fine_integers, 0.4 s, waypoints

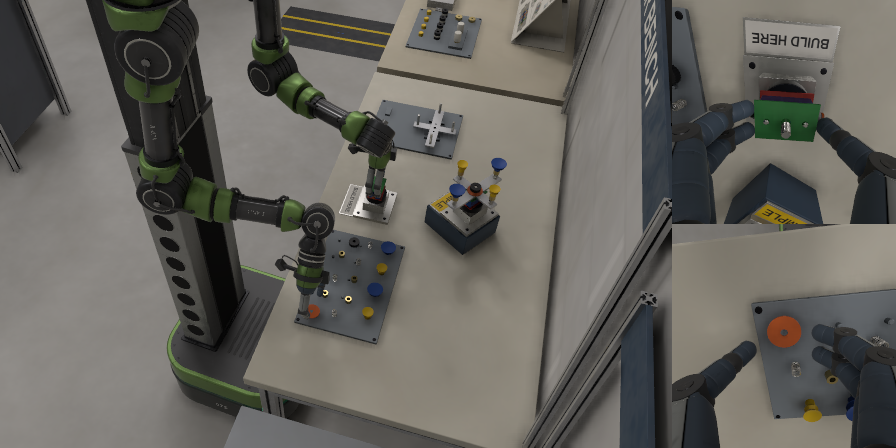R 354 -227 59, 0 0 -100, -7 100 0, 52, tips 0 -35 146, 12 34 146, -12 34 147. L 389 175 95, 0 -1 -100, -5 100 -1, 57, tips 0 39 145, 12 -35 147, -12 -35 146. Base. Camera 709 -1020 1374, -22 61 -76, 94 35 1
35420,-22681,5913,-1030,31384,43,5165,0,-3495,14582,1151,3378,14645,-1152,3382,14681,38893,17529,9537,837,-31380,188,5728,0,3931,14503,1152,-3533,14656,-1152,-3481,14638,0,0,0

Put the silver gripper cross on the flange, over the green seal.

35417,-22682,5917,-999,31383,27,5178,0,-3520,14585,1151,3356,14697,-1151,3383,14696,38910,17500,9516,834,-31385,188,7232,0,4485,14507,1151,-4368,14654,-1152,-4416,14637,10,-7,2
